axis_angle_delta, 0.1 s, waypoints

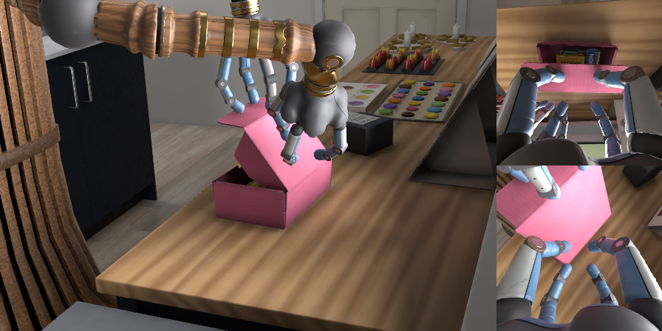R 763 -80 973, -35 50 -79, 90 -4 -43, 53, tips 0 -37 179, 37 0 178, 0 36 178, -36 0 179. L 637 16 1030, 14 -1 -99, -66 74 -10, 80, tips 0 50 179, 50 0 179, 0 -50 179, -50 0 179. Base. Camera 1202 -1338 1411, -38 86 -34, 92 39 -5

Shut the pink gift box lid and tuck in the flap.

right position: 2.9 3.4 -3.0; rotation: -0.61 0.01 -0.79 14.9; gripper: 5.3; thumb: 0.0 0.1 0.0; index: 0.0 0.0 0.0; middle: 0.0 0.0 0.0; ring: 0.0 0.0 0.0
left position: 0.0 0.0 0.0; rotation: -0.17 -0.99 0.01 1.0; gripper: 8.0; thumb: 0.0 0.0 0.0; index: 0.0 0.1 0.0; middle: 0.0 0.0 0.0; ring: 0.1 0.0 0.0
base: 0.1 0.0 0.0
